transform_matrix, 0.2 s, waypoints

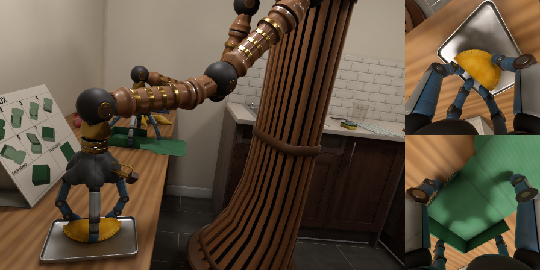R 588 -174 879, 2 -1 -100, 27 96 0, 181, tips 0 -101 179, 116 0 177, 1 100 179, -133 -1 168. L 748 495 871, 0 -3 -100, -5 100 -3, 60, tips 0 71 180, 37 -1 179, 0 -8 177, -37 -1 178. Camera 733 1163 1297, -33 -90 -28, -94 30 13
right matrix: -0.962 0.271 0.020 0.588 0.271 0.963 -0.007 -0.174 -0.021 -0.001 -1.000 0.879; gripper: 0.181; thumb: 0.000 -0.101 0.179; index: 0.116 0.000 0.177; middle: 0.001 0.100 0.179; ring: -0.133 -0.001 0.168
left matrix: -0.999 -0.049 0.000 0.748 -0.049 0.998 -0.029 0.495 0.002 -0.029 -1.000 0.871; gripper: 0.060; thumb: 0.000 0.071 0.180; index: 0.037 -0.001 0.179; middle: 0.000 -0.008 0.177; ring: -0.037 -0.001 0.178

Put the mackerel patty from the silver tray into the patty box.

right matrix: -0.962 0.271 0.019 0.589 0.271 0.963 -0.006 -0.174 -0.020 0.000 -1.000 0.880; gripper: 0.184; thumb: 0.000 -0.102 0.179; middle: 0.001 0.102 0.179; ring: -0.133 -0.001 0.169
left matrix: -0.999 -0.049 0.000 0.748 -0.049 0.998 -0.035 0.495 0.002 -0.035 -0.999 0.875; gripper: 0.052; thumb: 0.000 0.064 0.179; index: 0.037 0.002 0.179; ring: -0.037 0.002 0.179
